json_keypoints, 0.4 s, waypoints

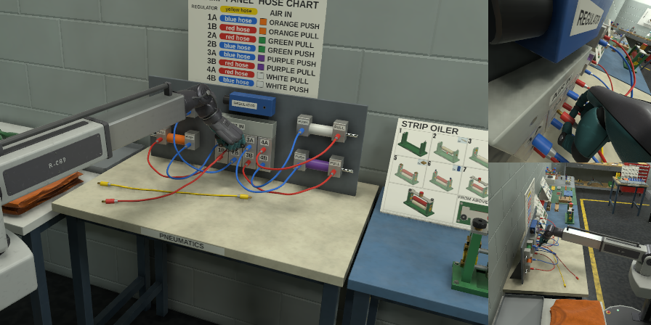R 898 -114 113, 28 20 -94, 26 -96 -12, 0, tips 20 35 105, 19 59 103, 7 33 70, -8 29 63, -17 31 56. Base. Camera -445 -954 719, 80 47 -38, 52 -85 4
{"arm": {"points": [863.7, -137.7, 225.5, 895.3, -104.3, 114.2, 900.5, -123.4, 111.8], "thumb": [19.7, 35.4, 104.5], "index": [19.0, 59.0, 103.0], "middle": [7.1, 32.5, 69.6], "ring": [-7.7, 29.1, 63.4], "little": [-17.0, 30.9, 55.9]}, "base": [0.0, 0.0, 0.000]}

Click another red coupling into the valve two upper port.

{"arm": {"points": [869.4, -137.3, 225.4, 900.8, -103.6, 114.1, 906.2, -123.3, 111.6], "thumb": [18.7, 48.4, 96.5], "index": [21.6, 47.0, 95.9], "middle": [7.1, 32.8, 69.3], "ring": [-8.0, 29.3, 62.4], "little": [-16.4, 30.9, 56.4]}, "base": [0.0, 0.1, 0.000]}
